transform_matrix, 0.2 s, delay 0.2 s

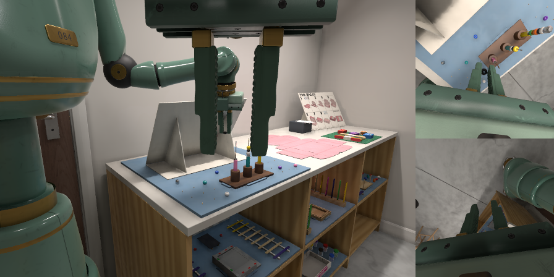R 417 -169 1102, 0 0 -100, -100 -8 0, 26. L 344 429 993, 1 21 -98, 100 -8 -1, 13. Base. Camera 430 -345 1142, -18 96 -23, 98 18 0
right matrix: 0.076 -0.997 -0.002 0.417 -0.997 -0.076 -0.002 -0.169 0.002 0.002 -1.000 1.102; gripper: 0.026
left matrix: 0.076 0.997 0.010 0.344 0.975 -0.076 0.209 0.429 0.209 -0.006 -0.978 0.993; gripper: 0.013
base: 0.000 0.000 0.000

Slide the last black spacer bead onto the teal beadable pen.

right matrix: 0.076 -0.997 -0.003 0.417 -0.997 -0.076 -0.002 -0.169 0.002 0.003 -1.000 1.102
left matrix: 0.076 0.997 0.018 0.399 0.974 -0.078 0.211 0.469 0.212 0.002 -0.977 0.991; gripper: 0.011
